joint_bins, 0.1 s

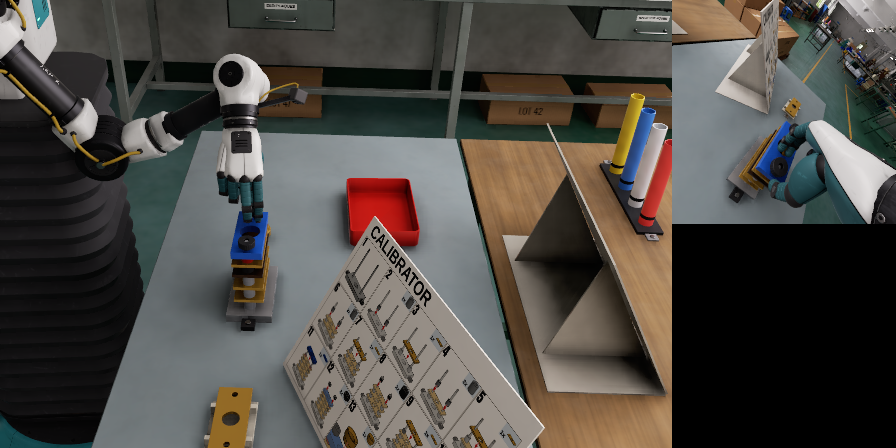R joints 26 -6 95 -47 -112 70, 455 -300 969, 0 0 -100, 2 -100 0, 42, tips 15 19 124, 24 75 125, 7 75 125, -10 40 66, -21 39 60. Torso joints 400. Base. Camera 498 -1347 1683, 8 81 -58, 100 -8 3

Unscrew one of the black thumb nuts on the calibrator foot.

128 128 128 128 128 128 89 128 128 128 128 128 128 128 128 128 128 128 128 128 128 128 128 128 128 128
